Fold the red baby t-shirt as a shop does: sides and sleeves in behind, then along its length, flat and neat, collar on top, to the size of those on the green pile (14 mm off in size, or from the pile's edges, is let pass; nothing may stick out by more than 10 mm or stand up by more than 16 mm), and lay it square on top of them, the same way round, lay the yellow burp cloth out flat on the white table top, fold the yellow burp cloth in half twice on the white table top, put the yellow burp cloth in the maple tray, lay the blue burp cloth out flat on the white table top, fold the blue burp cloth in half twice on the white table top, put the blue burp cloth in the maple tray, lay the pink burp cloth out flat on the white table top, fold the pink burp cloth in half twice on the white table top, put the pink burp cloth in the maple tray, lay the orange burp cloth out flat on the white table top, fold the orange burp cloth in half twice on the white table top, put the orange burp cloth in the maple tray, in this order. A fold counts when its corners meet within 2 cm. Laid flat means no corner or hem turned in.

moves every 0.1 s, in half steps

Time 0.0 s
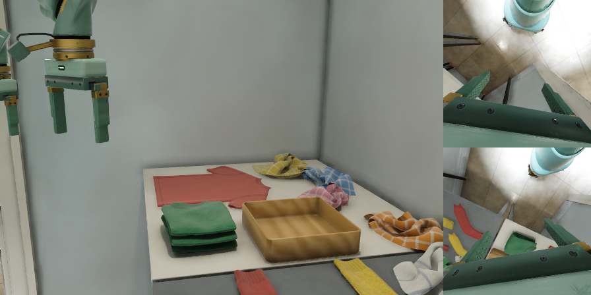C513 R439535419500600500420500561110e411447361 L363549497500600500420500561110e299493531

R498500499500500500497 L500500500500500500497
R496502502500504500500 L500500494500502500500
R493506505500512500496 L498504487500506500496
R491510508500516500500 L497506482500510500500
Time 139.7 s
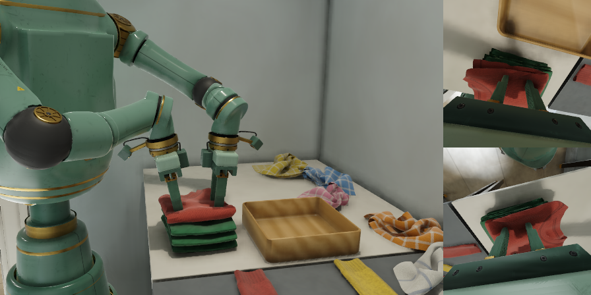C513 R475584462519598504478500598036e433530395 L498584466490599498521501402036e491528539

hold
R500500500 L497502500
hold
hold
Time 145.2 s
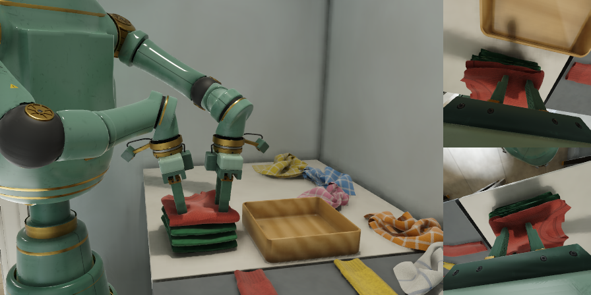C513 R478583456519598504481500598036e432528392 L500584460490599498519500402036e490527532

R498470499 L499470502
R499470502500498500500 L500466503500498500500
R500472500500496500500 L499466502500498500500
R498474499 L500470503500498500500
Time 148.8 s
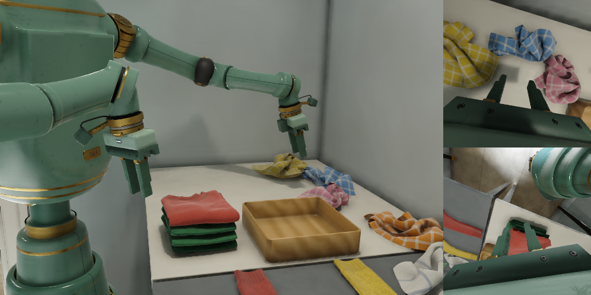C513 R460568439515599505426507567030e418518373 L562578555526596506522500402045e485515586

R486500491496490499500 L508524559
R488500492496488499500 L506530552500500497500
R490500494496490502500 L503538549
R488500495497492500500 L504542545501500496500
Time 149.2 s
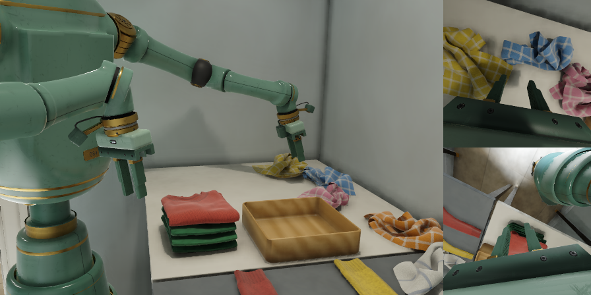C513 R457568437514599503421509561030e416518371 L563585567528596506522500402045e482517589

R490500497497492500500 L500542540
R493502496497494500500 L497534531
R496500499500496500500 L497518516
hold
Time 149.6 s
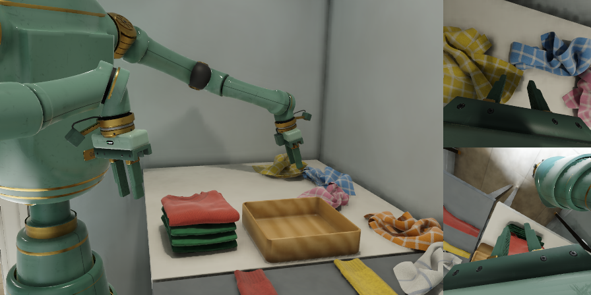C513 R456568437514599503418510557030e415518371 L563591573529596506522500402045e481519590

hold
R500500500
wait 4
L500500500
hold
hold
L500498500
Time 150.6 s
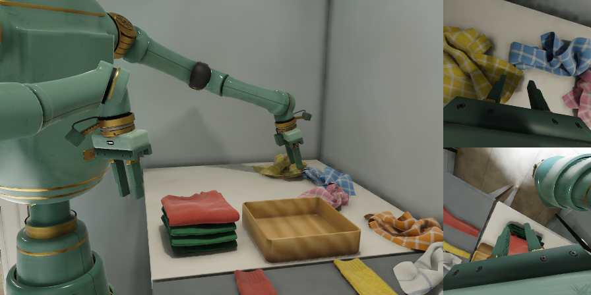C513 R456569437514599503418510557030e415518371 L563591572529595506522500402045e481519590

R502500504499504502507
R509500511500510503500
R516500519499516504515
R516500524499520504500
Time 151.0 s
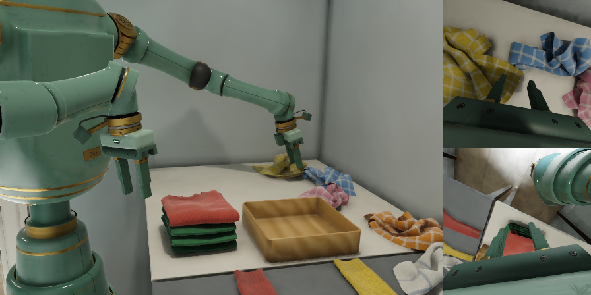C513 R459569440512599501424508564047e420517373 L563591572529595506522500402045e481519590

R519500527500522506513
R524500528499524507500
R524502528501526508513
R526504528501528508500
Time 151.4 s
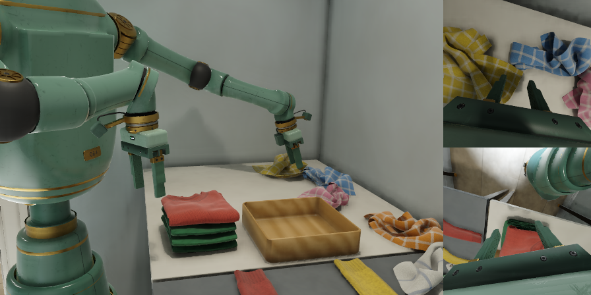C513 R464569446506600500437504578073e429516380 L564591572529595506522500402045e481519590

R525504529499528507500
R525502529499528507500
R525504529500528506517
R525508529502526504500e521508531
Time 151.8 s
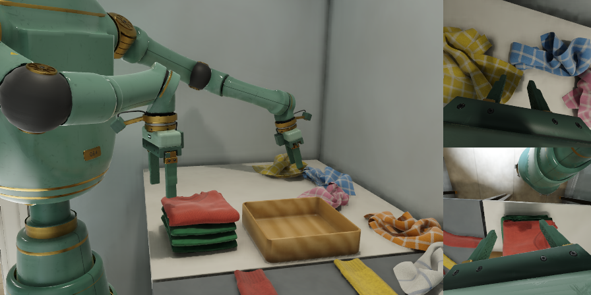C513 R470571453500600499456501590090e436514387 L563591572529595506522500402045e481519590

R525514526502522501500
R523518522500520500500
R520522520500518500500
R519522518501516498500
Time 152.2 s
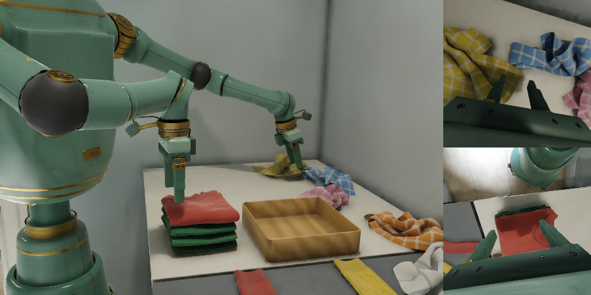C513 R474574457499600499468501595090e440517394 L563591572529595506522500402045e481519590

R517520517501516498500
R515518513500514497500
R511512509500508497500
R505504504500504500500
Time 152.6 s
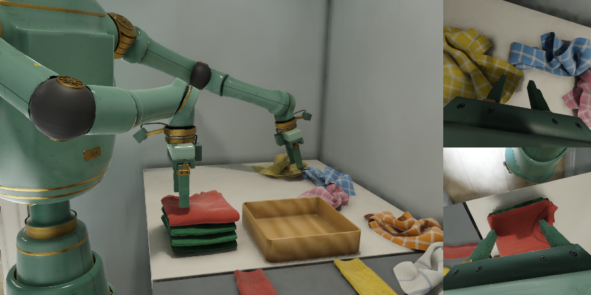C513 R478579460500600499478501598090e441519398 L563591573529595506522500402045e481519590

hold
hold
R498502499
R500514500
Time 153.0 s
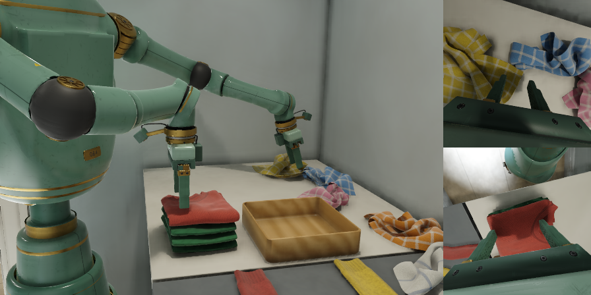C513 R478579460500600499479501598090e441520398 L563591572529595506522500402045e481519590

R500524500
R497518500
R497506500
R498502499
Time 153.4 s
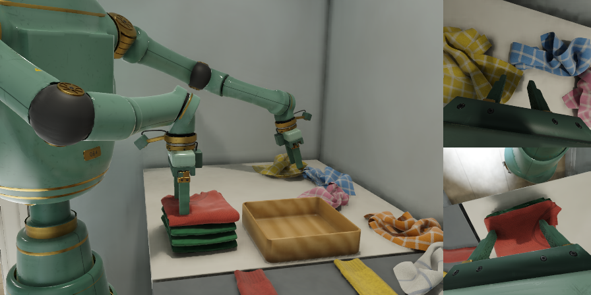C513 R478582460500600499479501598090e441522399 L563591572529595506522500402045e481519590

R500502500
R500502500
R500502500
R498502499
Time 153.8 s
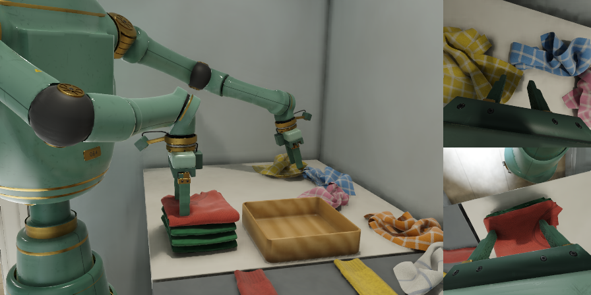C513 R478583460500600499479501598090e440522399 L563591572529595506522500402045e481519590

R497502500
R499504502
hold
R500502500
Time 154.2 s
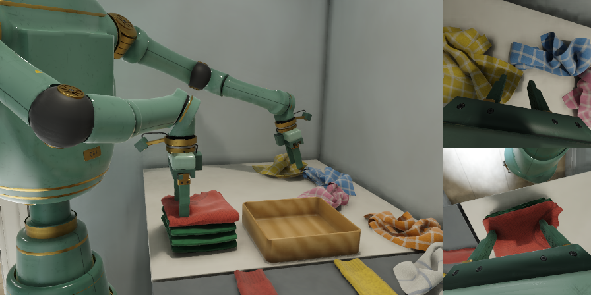C513 R478584460500600499479501598090e440523399 L563591572529595506522500402045e481519590

R498502499
R498502499
R500502500
R500502500
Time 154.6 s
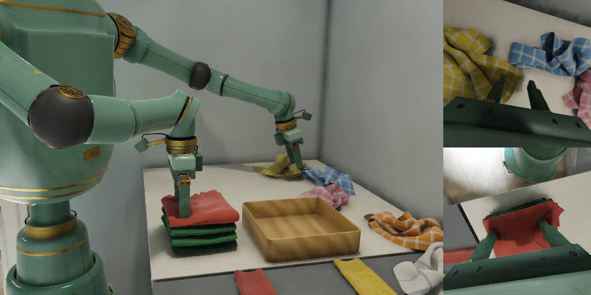C513 R478584460500600499479501598090e440523399 L563591572529595506522500402045e481519590

hold
hold
R498502499500500500504
hold
R500502500500500500505
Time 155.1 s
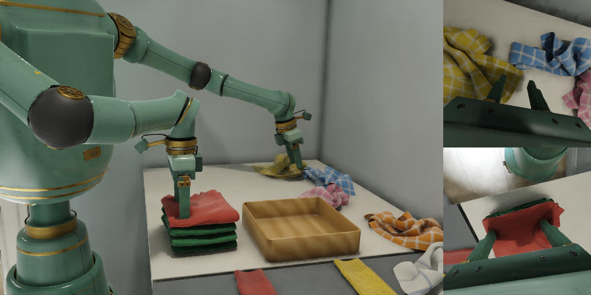C513 R478585460500600499479501598094e440523399 L563591572529595506522500402045e481519590

hold
R498500499501500498505
R498500499
R498502499502500501504
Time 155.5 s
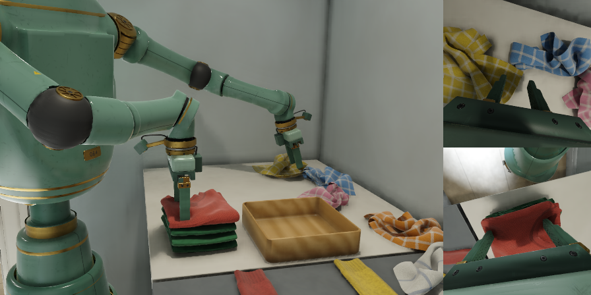C513 R478585460500600499479501598104e440523399 L563591572529595506522500402045e481519590

hold
R500500500500500500500
R500502500
hold
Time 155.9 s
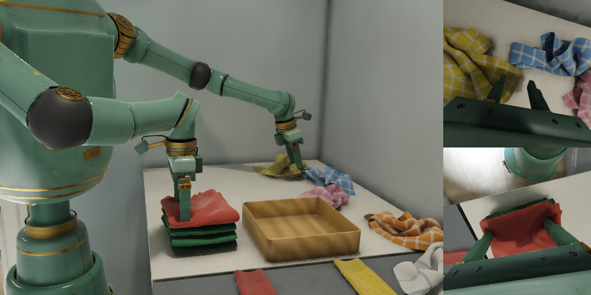C513 R478585460500600499479501598108e440523399 L563591572529595506522500402045e481519590

hold
hold
R500492500
R498484499
R498480499
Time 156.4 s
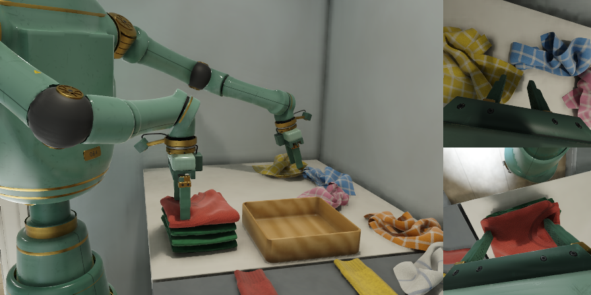C513 R478584459500600499479501598108e440522399 L563591572529595506522500402045e481519590

R500478500
R500476500
R497478500
R498482499
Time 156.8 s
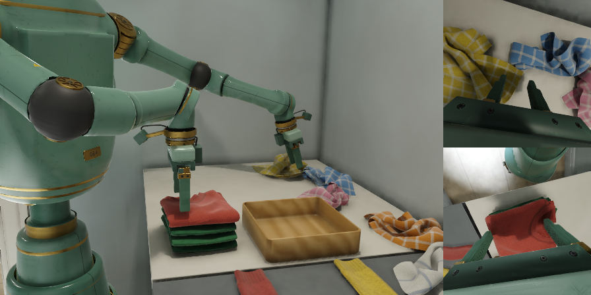C513 R478579459500600499479501598108e441519398 L563591572529595506522500402045e481519590

R500488500501504498496
R501494498501516498500
R503496497500528500497
R504498495500532500500
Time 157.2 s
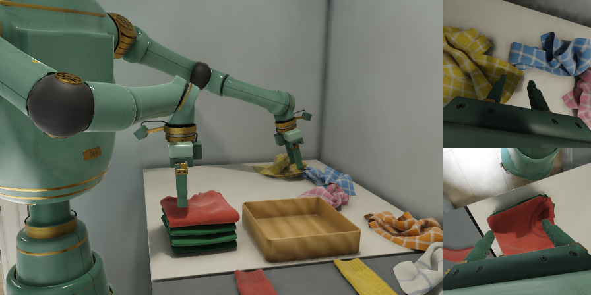C513 R478577459501600500487500599101e441518397 L563591572529595506522500402045e481519590

R508498494500532500496
R509498492500534500500
R512498492500536500496
R513498490500536500500
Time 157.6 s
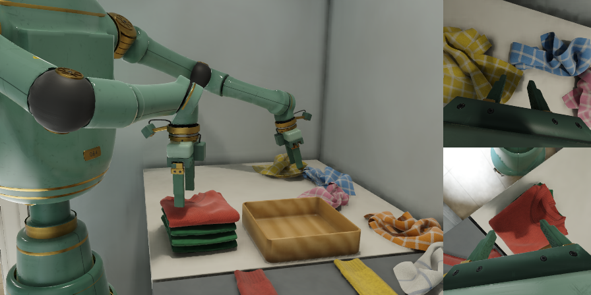C513 R481577457500600499517500599093e442516397 L563591572529595506522500402045e481519590

R513498488500534500496
R514498486500536500500
R516498487500536500496e498500499
R515498489500536500500
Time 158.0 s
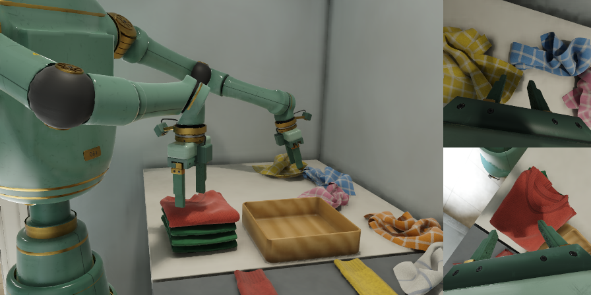C513 R484577455500600499540501592085e442515396 L563591572529595506522500402045e481519590

R512498489500536500496
R512496489500534500500
R511496491500534500500
R509500492500534500500
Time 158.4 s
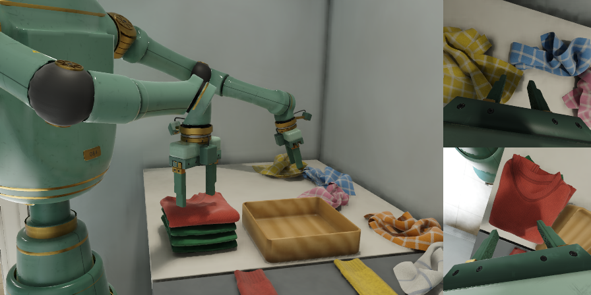C513 R487576452500600500566501575081e443513396 L563591572529595506522500402045e481519590

R508500494500534500496
R507502495501532498500
R505504494501530498500
R504506495500530500500
